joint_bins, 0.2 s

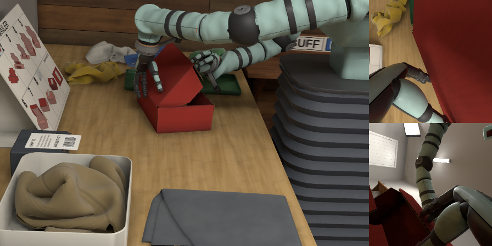R joints 11 28 -32 89 -33 58 -4, 424 -59 146, 70 71 -9, -36 45 82, 47, tips 7 -12 102, 20 47 107, 4 49 107. L joints 73 13 -62 47 -138 89 142, 543 17 91, -25 39 -88, -49 74 47, 81, tips 13 10 103, 17 -80 106, 3 -90 105. Torso joints 311. Base. Camera 569 1490 645, -8 -91 -40, -100 5 7

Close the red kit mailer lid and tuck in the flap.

125 131 127 137 132 112 142 147 128 128 128 128 128 128 128 128 128 127 129 128 130 126 128 134 255 128 128 128 128 129 128 128 128 128 128 128 128 128
